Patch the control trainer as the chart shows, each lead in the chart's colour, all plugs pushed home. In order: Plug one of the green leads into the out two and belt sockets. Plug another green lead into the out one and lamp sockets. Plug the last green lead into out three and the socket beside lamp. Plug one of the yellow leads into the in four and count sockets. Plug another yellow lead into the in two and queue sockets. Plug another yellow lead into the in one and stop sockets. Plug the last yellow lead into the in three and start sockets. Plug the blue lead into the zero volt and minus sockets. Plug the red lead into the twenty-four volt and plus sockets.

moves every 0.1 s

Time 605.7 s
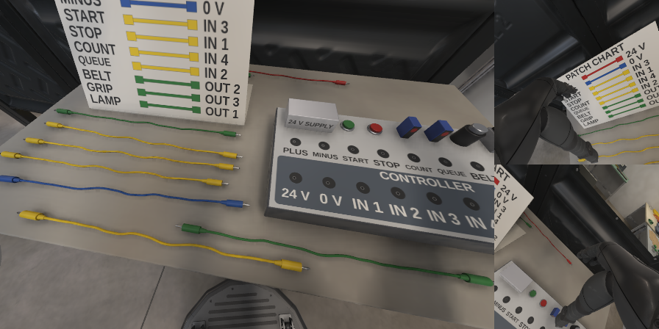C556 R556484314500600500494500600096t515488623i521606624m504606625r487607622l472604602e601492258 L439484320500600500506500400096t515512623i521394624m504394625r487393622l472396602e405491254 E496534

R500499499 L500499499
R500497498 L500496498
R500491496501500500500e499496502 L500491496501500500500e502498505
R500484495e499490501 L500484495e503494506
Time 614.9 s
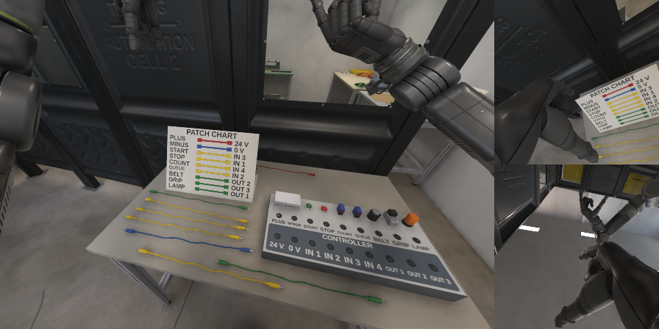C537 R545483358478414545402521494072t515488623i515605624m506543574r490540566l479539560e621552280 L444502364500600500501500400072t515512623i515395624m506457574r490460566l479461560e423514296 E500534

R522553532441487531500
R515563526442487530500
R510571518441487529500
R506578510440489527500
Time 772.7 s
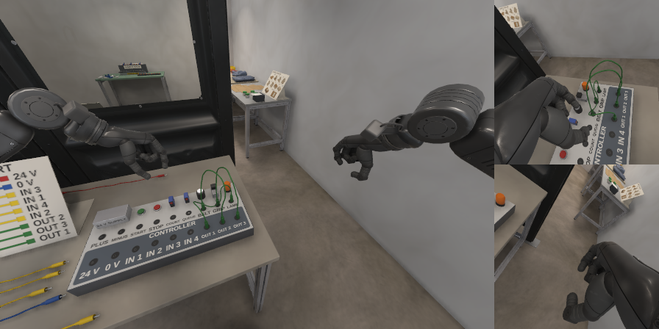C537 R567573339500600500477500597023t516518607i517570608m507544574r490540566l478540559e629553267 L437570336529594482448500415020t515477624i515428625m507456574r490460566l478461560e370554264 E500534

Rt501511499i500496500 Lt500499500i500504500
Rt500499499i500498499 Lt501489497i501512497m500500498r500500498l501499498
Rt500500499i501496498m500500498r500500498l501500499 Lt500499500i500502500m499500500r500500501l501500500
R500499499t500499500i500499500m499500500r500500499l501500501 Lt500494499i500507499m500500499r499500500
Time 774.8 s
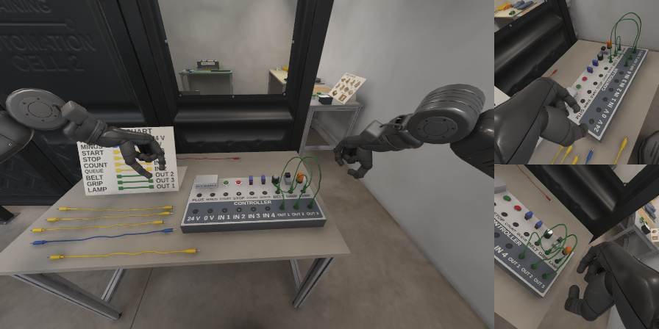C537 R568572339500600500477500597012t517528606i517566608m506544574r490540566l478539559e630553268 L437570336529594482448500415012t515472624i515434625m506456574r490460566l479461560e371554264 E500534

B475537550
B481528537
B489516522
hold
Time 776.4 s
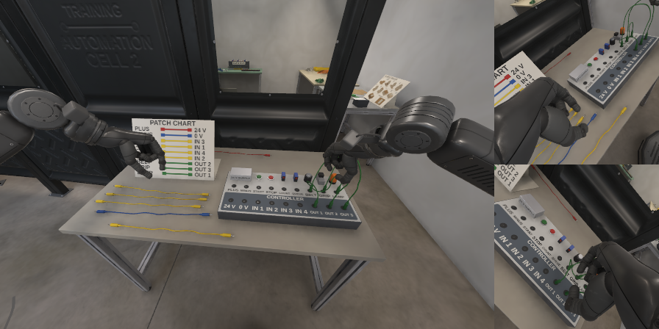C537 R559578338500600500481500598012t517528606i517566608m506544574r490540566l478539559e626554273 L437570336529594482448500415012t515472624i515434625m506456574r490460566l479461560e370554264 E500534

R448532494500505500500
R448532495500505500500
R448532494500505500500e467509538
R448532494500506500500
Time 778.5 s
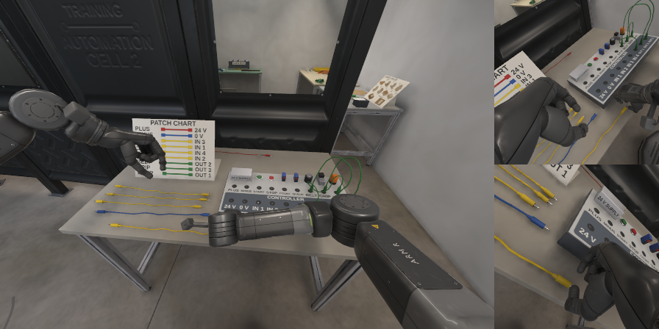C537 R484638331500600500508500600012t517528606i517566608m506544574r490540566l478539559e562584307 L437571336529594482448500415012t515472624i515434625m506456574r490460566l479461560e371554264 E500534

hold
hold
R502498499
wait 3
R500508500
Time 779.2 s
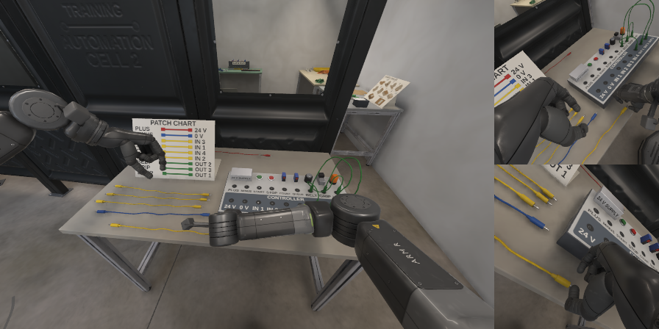C537 R485638331500600500508500600012t517528606i517566608m506544574r490540566l478539559e562584307 L437571336529594482448500415012t515472624i515434625m506456574r490460566l479461560e371554264 E500534

R500516500
R500521499
R500518499
R500511499
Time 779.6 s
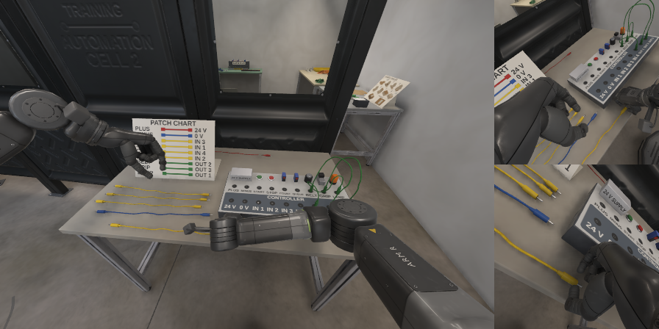C537 R484645331500600500509500600012t517528606i517566608m506544574r490540566l478539559e561587306 L437571336529594482448500415012t515472624i515434625m506456574r490460566l479461560e371554264 E500534

hold
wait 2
R501499499
R501500499
R501501499
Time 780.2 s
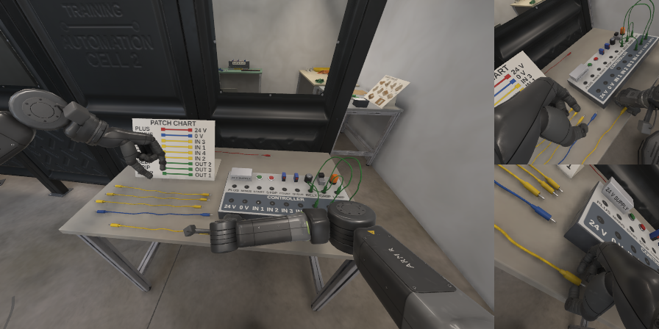C537 R484646331500600500508500600012t517528606i517566608m506544574r490540566l478539559e561588306 L437571336529594482448500415012t515472624i515434625m506456574r490460566l479461560e371554264 E500534

R501501499
hold
hold
R501499499
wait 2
Rt500505500i501495500
hold
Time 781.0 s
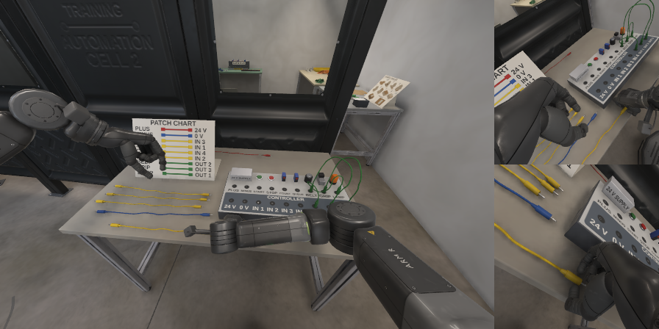C537 R484647331500600500508500600011t517529606i517566608m506544574r490540566l478539559e561588306 L437571336529594482448500415012t515472624i515434625m506456574r490460566l479461560e371554264 E500534

Ri501495500
Rt500502500i500495500
Ri500495500
Rt500501500i500495500
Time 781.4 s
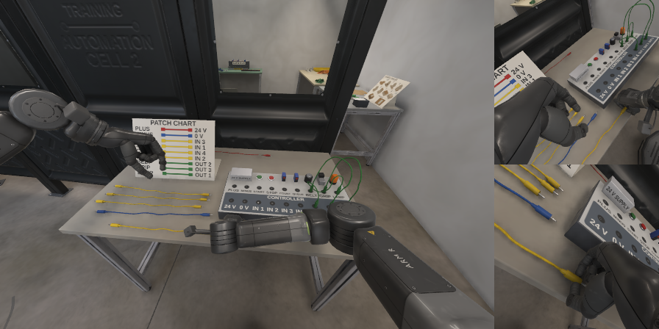C537 R484647331500600500508500600003t517533607i518559608m506544574r490540566l478539559e561588306 L437571336529594482448500415012t515472624i515434625m506456574r490460566l479461560e371554264 E500534

Rt500503500i501494500
R501500499t500499499i500499499
Rt501502498i501497498m500500499r500500499l501500499
R501501499t501503498i501497497m500500497r500500497l501500497
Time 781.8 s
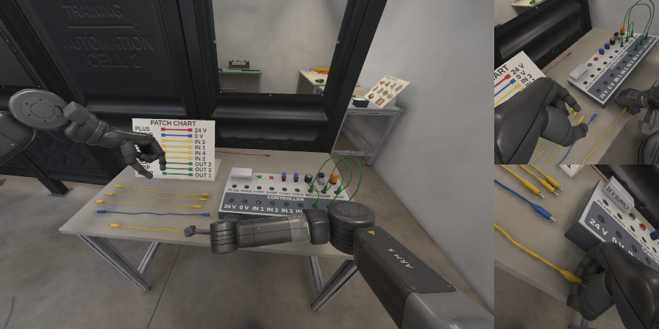C537 R484647331500600500508500600002t517533606i519557608m506544574r490540566l479539559e561588306 L437571336529594482448500415012t515472624i515434625m506456574r490460566l479461560e371554264 E500534

hold
Rt500504499i500496499m500500497r500500497
R501500499t500503499i500496499m500500497r500500497l500500498
Rm500500497l500500498
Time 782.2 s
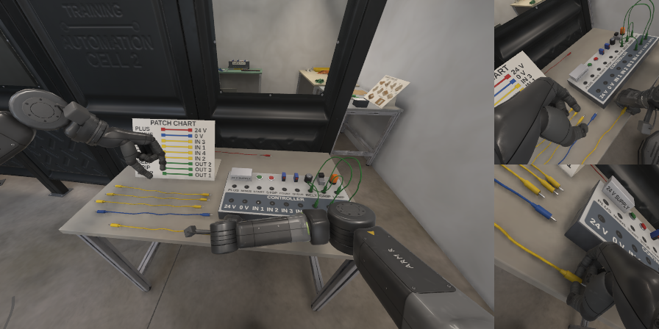C537 R484647331500600500508500600001t518534606i519556608m506544570r490540562l479539556e561588306 L437571336529594482448500415012t515472624i515434625m506456574r490460566l479461560e371554264 E500534

R501501499m500500497r500500497l500500498
Rm500500497r500500497l500501498
R501500499
Rm500500497r500501498l500501498
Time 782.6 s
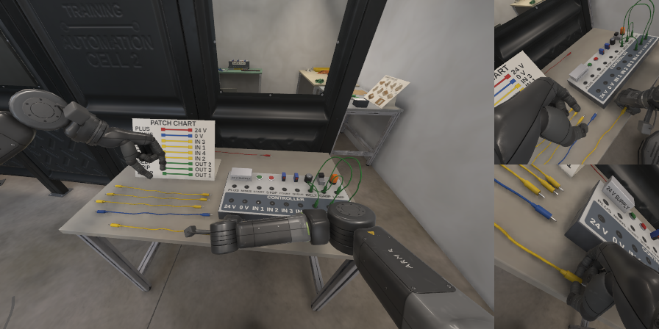C537 R484647331500600500508500600001t518534606i519556608m506544567r490540559l479540553e561589306 L437571336529594482448500415012t515472624i515434625m506456574r490460566l479461560e371554264 E500534

hold
hold
R501497499t501507497i502493496m500501500r499501500 L501499499501502500500t500503500i500496500
R501494499t501512494i502488493 L501499499501503500500
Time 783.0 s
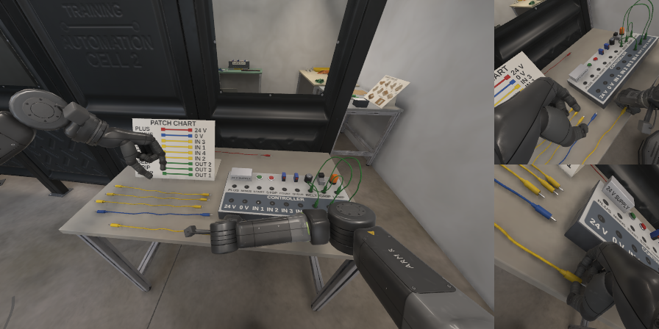C537 R484646331500600500508500600001t518534606i519556608m506544565r490541558l478541552e561588306 L437571336529594482447500415014t515474624i515433625m506456574r490460566l479461560e371554264 E500534

R501491500t502515492i503486491m500501499r499501499l500501500 L501499499500501500500
R501488500i501485490r500501499l500501499 L501498499499498500500
R501484499t502516492m500500498r500501498
R500480499501498500500
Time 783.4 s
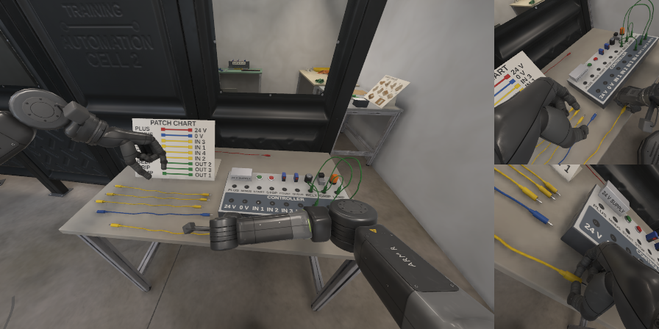C537 R484642331500600500508500600000t517535606i519556608m506545563r490542557l478542552e562587306 L437571336529594482448500415017t515475624i515431625m506456574r490460566l479461560e371554264 E500534

R501475502504491500500t502515492r500501499
R501469506508482500500
R502461508511476501500e525472506
R501454509514474502500e528468505
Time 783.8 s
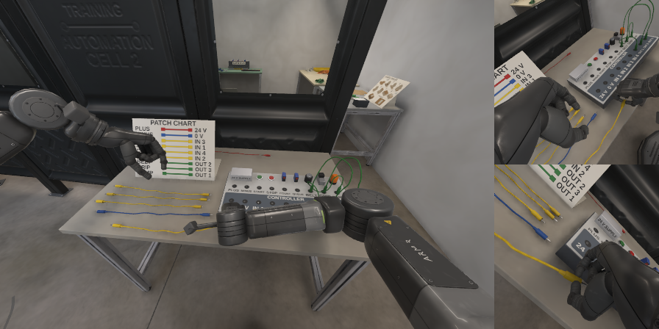C537 R484629334498599511484489598000t517535606i519556608m506545563r490543556l478542551e567580308 L437571336529594482448500415017t515475624i515431625m506456574r490460566l479461560e371554264 E500534

R501450509516475504500e531470502
R500450508518476505500e533475498
R501449507520478507500e534479495
R501449507522479509500e534483492
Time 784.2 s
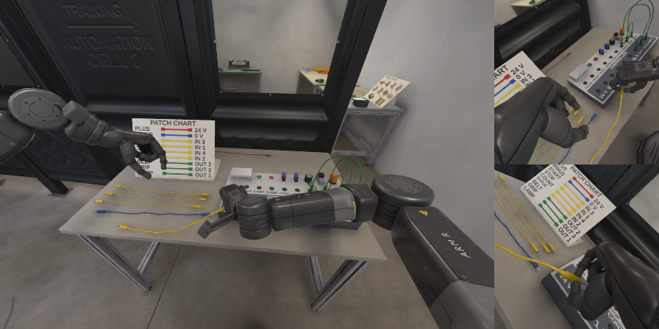C537 R483610338485593533457464583000t517535606i519556608m506545563r490543556l478542551e579569308 L437571336529594482448500415017t515475624i515431625m506456574r490460566l479461560e371554264 E500534

R501449507522480510500e535488489
R501450506522481511500e533493487
R501449506523482512500e531497486
R501450506523483512500e528502486
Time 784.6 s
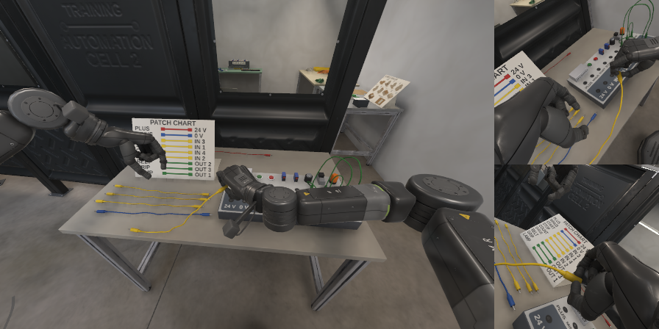C537 R482592341465579550447439559000t517535606i519556608m506545563r490543556l478542551e592565304 L437570336529594482448500415017t515475624i515431625m506456574r490460566l479461560e371554264 E500534

R501449506523483512500e525508485
R501448505523483513500e519512486
R501448505523484514500
R501449504523484514500
